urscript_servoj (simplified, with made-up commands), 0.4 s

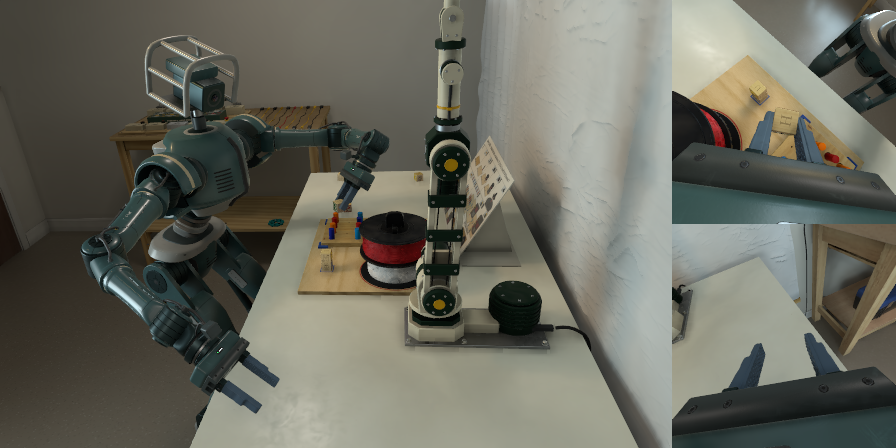R joints 57 78 -62 59 -56 31 -44, 571 -656 115, 86 -1 -51, -1 -100 0, 56. L joints 86 27 -76 78 -58 94 -77, 453 42 176, -41 -46 -79, -74 67 -1, 29. Torso joints 300. Base. Camera 995 -1244 786, -36 82 -44, 93 37 -6
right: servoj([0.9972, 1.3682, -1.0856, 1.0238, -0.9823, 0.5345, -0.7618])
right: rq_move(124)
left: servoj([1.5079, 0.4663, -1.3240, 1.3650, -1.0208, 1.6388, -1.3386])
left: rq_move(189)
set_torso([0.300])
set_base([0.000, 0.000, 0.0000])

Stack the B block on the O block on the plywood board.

right: servoj([0.9965, 1.3693, -1.0850, 1.0257, -0.9808, 0.5340, -0.7628])
left: servoj([1.4886, 0.0210, -1.3985, 0.9125, -1.1053, 1.8342, -1.7973])
left: rq_move(255)
